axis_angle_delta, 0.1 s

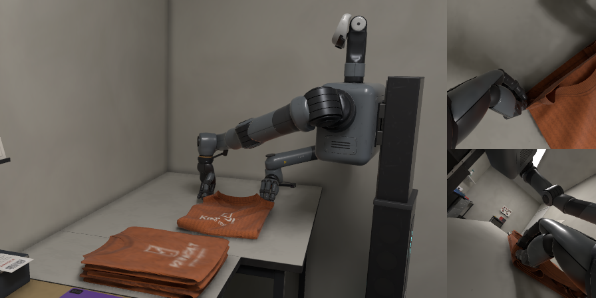R 347 -73 35, -17 71 -68, -15 67 73, 0, tips 17 43 121, 24 56 125, 6 55 124, -13 50 121. L 597 -8 38, -15 66 -73, -15 72 68, 0, tips 17 -43 121, 24 -58 124, 6 -56 123, -13 -53 121. Base. Camera -246 1481 550, 45 -87 -18, -89 -46 3

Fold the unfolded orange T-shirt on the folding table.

right position: 0.4 0.0 -0.2; rotation: -0.26 -0.92 0.29 0.1; thumb: 0.2 1.3 -0.5; index: -0.1 -1.2 -0.5; middle: 0.0 -0.4 -0.2; ring: 0.0 0.1 0.0
left position: -0.3 -0.1 -0.2; thumb: 0.2 -1.2 -0.5; index: -0.1 1.0 -0.4; middle: 0.0 0.3 -0.1; ring: 0.0 0.0 0.0
base: 0.0 0.0 0.0
